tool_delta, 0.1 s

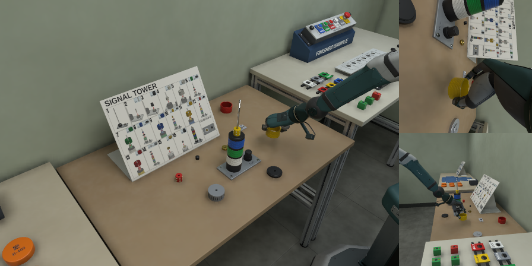R 297 759 1023, 6 82 57, -99 0 11, 33, tips 15 12 124, 15 77 125, 7 43 67. Base. Camera 827, 0 61 80, 100 -1 0

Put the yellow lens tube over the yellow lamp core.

R485512453498500497485t501515498i502484497m500500497 B500500500
